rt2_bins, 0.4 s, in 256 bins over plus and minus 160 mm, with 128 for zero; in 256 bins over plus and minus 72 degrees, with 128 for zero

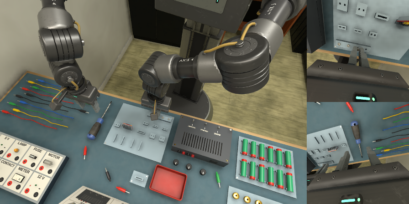R 614 -183 148, 0 0 -100, 20 -98 0, 52. L 462 20 39, 0 0 -100, 20 -98 0, 8. Base. Camera 777 200 719, -45 -28 -85, -50 86 -2

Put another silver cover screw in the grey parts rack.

0 128 128 128 128 128 128 135 128 129 125 128 128 128 243 128 128 128
